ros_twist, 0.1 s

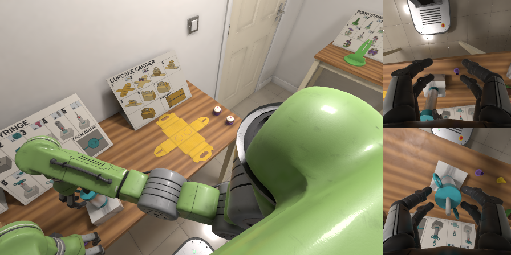R 488 71 177, 0 0 -100, -32 95 0, 57, tips 18 -37 146, 18 36 146, -18 36 146, -18 -37 146. L 312 157 180, 0 0 -100, 14 99 0, 56, tips 19 36 147, 18 -36 146, -18 -35 147, -18 36 147. Base. Camera 88 -49 808, 46 -42 -79, -67 -74 0

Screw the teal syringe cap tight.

right_twist: {linear: {x: 0.003, y: -0.001, z: -0.005}, angular: {x: 0.00, y: 0.00, z: 0.00}}
right_gripper: {position: 0.054}
right_thumb: {thumb_x: 0.000, thumb_y: 0.026, thumb_z: 0.000}
right_index: {index_x: 0.000, index_y: -0.024, index_z: 0.003}
right_middle: {middle_x: 0.000, middle_y: -0.030, middle_z: 0.000}
right_ring: {ring_x: 0.000, ring_y: 0.030, ring_z: 0.000}
left_twist: {linear: {x: 0.000, y: 0.000, z: 0.000}, angular: {x: 0.00, y: 0.00, z: 0.00}}
left_gripper: {position: 0.056}
left_thumb: {thumb_x: 0.000, thumb_y: 0.000, thumb_z: 0.000}
left_index: {index_x: 0.000, index_y: 0.000, index_z: 0.000}
left_middle: {middle_x: 0.000, middle_y: 0.000, middle_z: 0.000}
left_ring: {ring_x: 0.000, ring_y: 0.000, ring_z: 0.000}
cmd_vel: {linear: {x: 0.000, y: 0.000}, angular: {z: 0.00}}
